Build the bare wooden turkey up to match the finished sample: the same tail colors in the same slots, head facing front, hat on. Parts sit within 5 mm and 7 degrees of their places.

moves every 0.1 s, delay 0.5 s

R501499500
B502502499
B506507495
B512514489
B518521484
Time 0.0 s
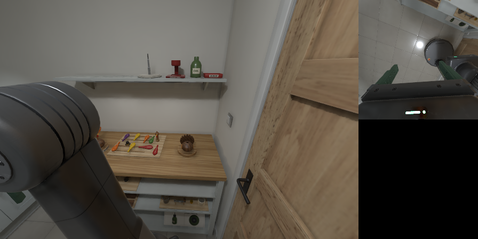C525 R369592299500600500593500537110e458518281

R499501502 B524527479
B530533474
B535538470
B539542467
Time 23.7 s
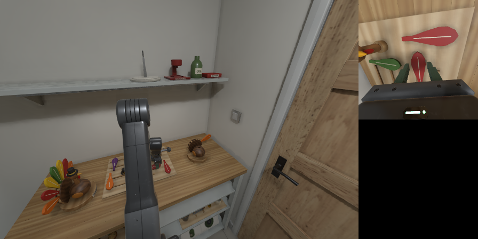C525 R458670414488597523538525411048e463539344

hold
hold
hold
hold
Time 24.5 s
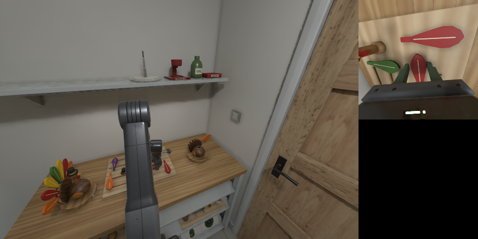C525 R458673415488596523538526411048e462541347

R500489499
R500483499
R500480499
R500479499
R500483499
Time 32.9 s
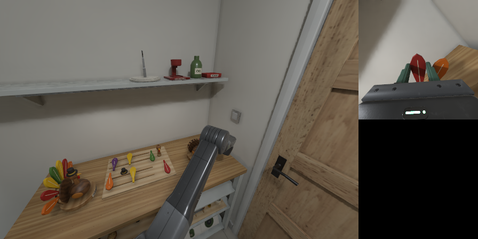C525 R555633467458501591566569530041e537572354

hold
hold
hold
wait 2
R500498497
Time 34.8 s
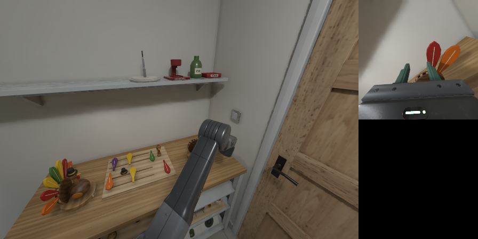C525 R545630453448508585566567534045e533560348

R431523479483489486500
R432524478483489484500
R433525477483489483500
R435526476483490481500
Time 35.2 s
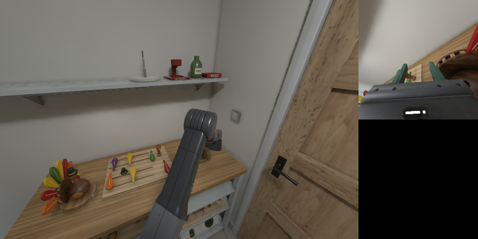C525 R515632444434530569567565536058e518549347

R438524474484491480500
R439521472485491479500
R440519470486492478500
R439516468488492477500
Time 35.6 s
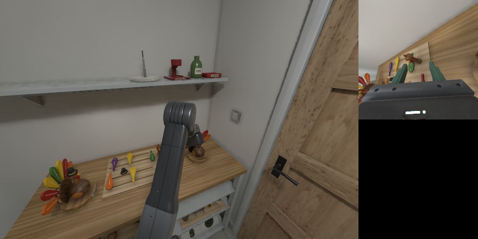C525 R486643436434558547574559532058e499542347

R439513467490493477500
R442511467492494477500
R449509471494495479500
R457506476497496482500
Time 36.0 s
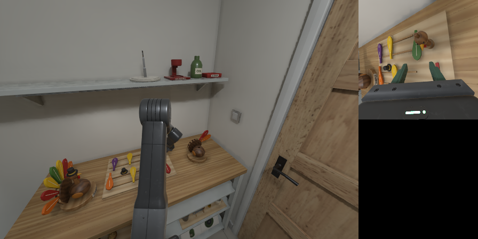C525 R460653426449584521585544530058e478539346

R469504483499497487500
R480502488500498492500
R490501494500499497500
hold
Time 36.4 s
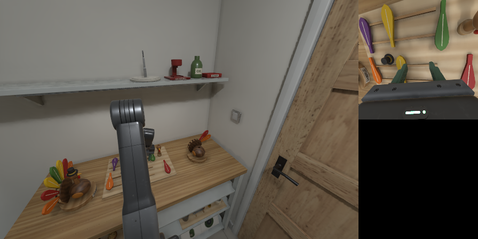C525 R431660411483599502592515536058e451540341

hold
hold
hold
hold
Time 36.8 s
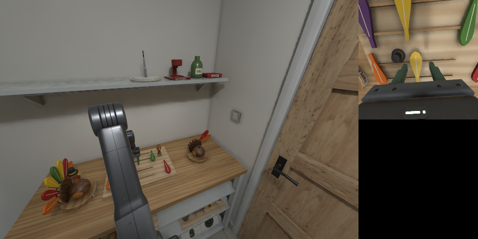C525 R420662405500600500592500539058e442542339

R501499499
R502499500
hold
hold
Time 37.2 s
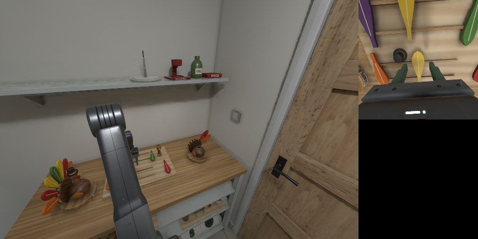C525 R419662404500600500592500539058e442542339

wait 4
R500504498500500500496
R500509498500501500500
R500515497500502500500
R500518498500502500500
R501518498
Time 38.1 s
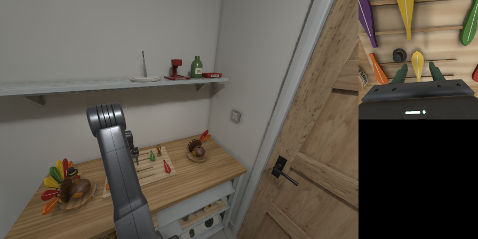C525 R419662405500600500592500539058e442542339

R501516499500501500500
R501511499
R501506499
hold
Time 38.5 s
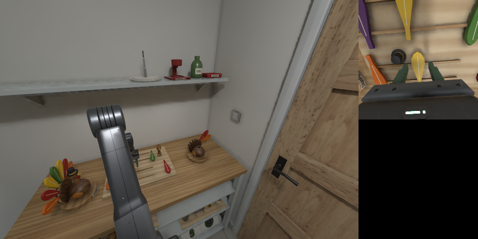C525 R419667404500600500593500538054e441543340

hold
R500499500501500500483
hold
R500499499500500500500
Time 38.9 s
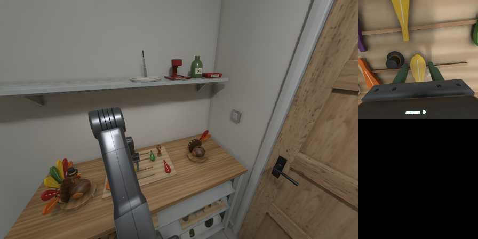C525 R419673404500600500593500536054e439547343

hold
hold
hold
hold
R501497499500500500495
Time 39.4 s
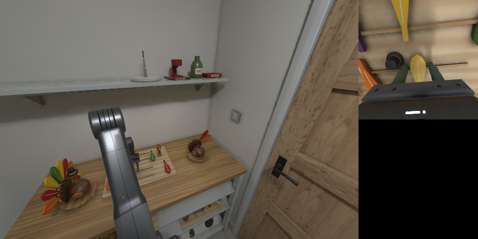C525 R419673404500600500593499536054e438547343

R501495499
R501489499
R500483499
R500479500
R500479500
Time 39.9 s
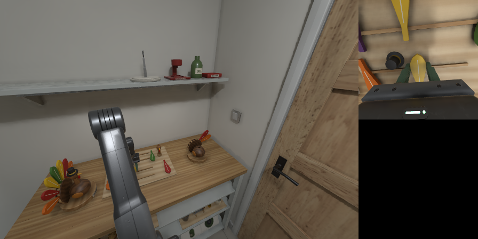C525 R419673404500600500593500536041e438547343

R501484499
R501489499
R501495499
hold
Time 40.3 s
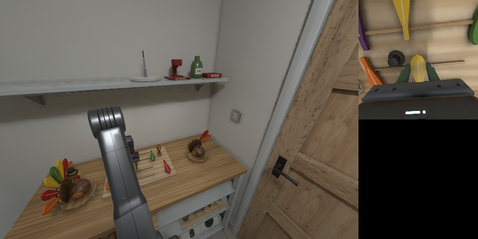C525 R419669404500600500593500536041e440545341

R500499499
hold
R501498500
R505496504500501501500
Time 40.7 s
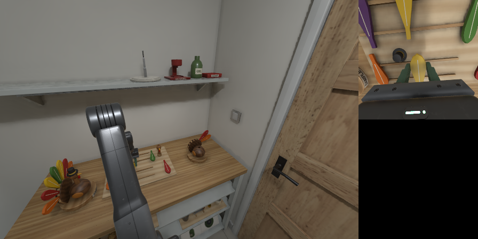C525 R419662404500600500593500536041e441542339

R510492510500502502500
R519485519501503503500
R527479528502504504500
R536474535502504505500
R542471539503505506500
R547471541504505506500
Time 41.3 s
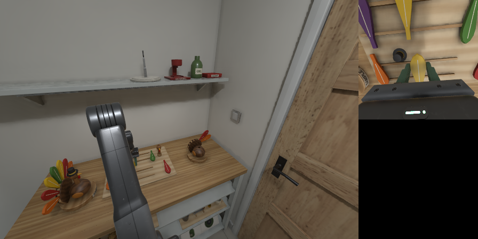C525 R420661405500600500593500536041e443541339

R550474541505505505500
R553476540506505505500
R555477537506505505500
R556479533507504505500
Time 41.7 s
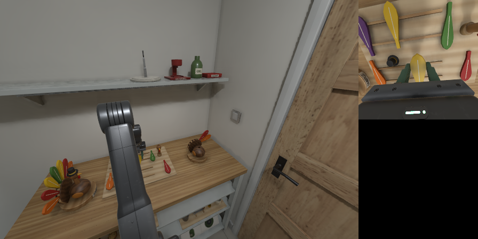C525 R430653416494600502595505531041e450540342

R557481530508504505500
R559484527509504504500
R561486525509504504500
R563489523509503503500
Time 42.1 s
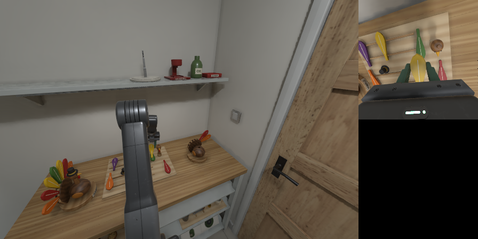C525 R451642433486599509596511525041e463540346

R565490521510503502500
R559491516510503501500
R551492511508503500500
R536495507506503500500
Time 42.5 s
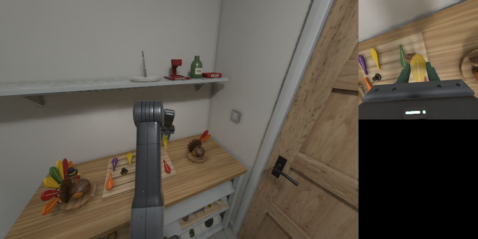C525 R475634447480596521597516520041e476542350

R523498505504502500500
R510498502
hold
hold
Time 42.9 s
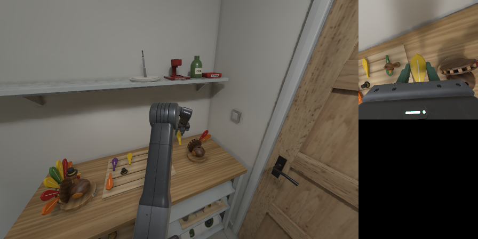C525 R502630456477591535597517518041e489545352

hold
R500499499
hold
hold
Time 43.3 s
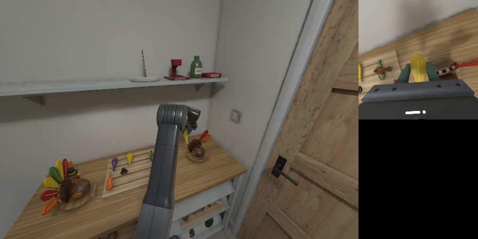C525 R513629459478589540597516517041e494546353

hold
hold
hold
hold
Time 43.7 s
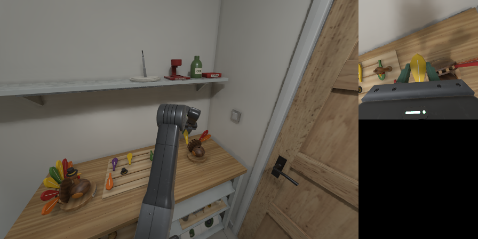C525 R514629459479589540597516517041e494546353

hold
R498499498
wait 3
R502497499503499502500
R506495500506499505500
R513491502510499510500
R517487503514499513500
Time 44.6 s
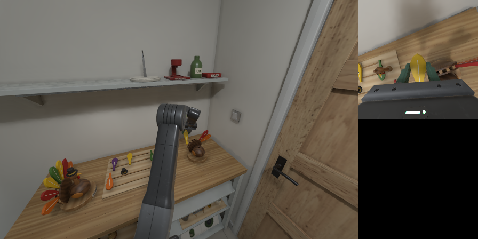C525 R513629459479589540597516517041e494546353

R523484504519499516500
R525480504522500517500
R527478503524501517500
R527478502525502517500
R527481502526502516500
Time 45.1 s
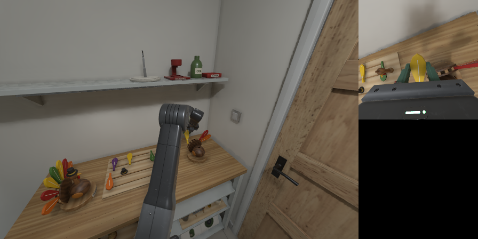C525 R516628460472584547596522519041e498546352

R528485503526503514500
R529491503525504511500
R529498502523505507500
R524505500518506503500
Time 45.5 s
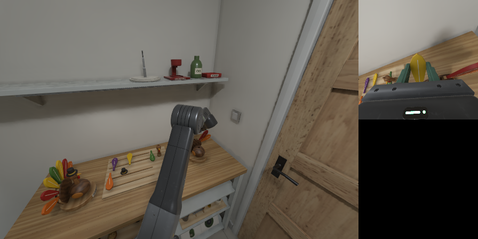C525 R526620462455557568589536528041e509546348

R516509498513505501500
R507508497507503500500
R501507497
hold
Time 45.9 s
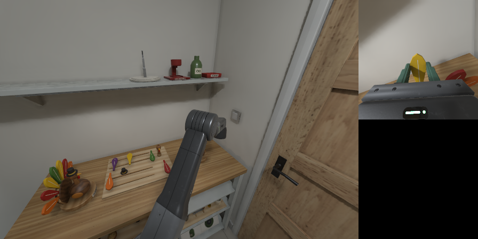C525 R538615464451519585583541539041e523552347

hold
hold
hold
hold
